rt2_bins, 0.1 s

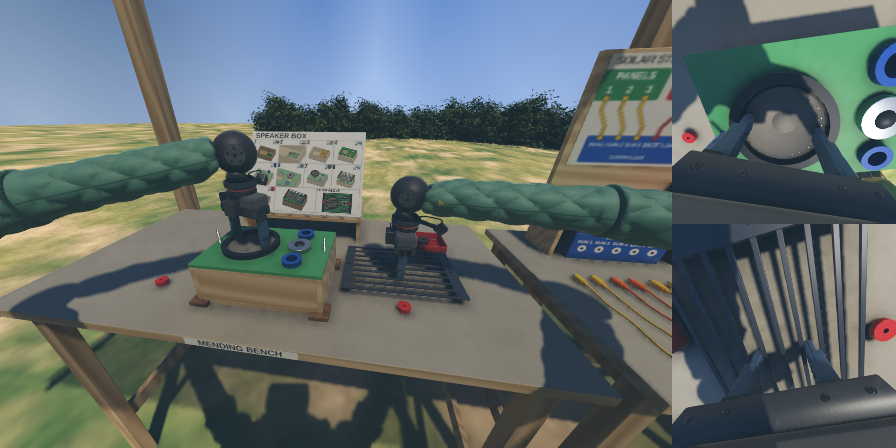R 674 -133 27, 0 0 -100, -100 8 0, 54. L 629 252 125, 0 0 -100, -42 -91 0, 81. Camera 153 7 397, 90 6 -42, 7 -100 0

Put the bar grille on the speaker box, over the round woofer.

0 128 128 130 128 128 128 171 126 130 139 128 128 133 67
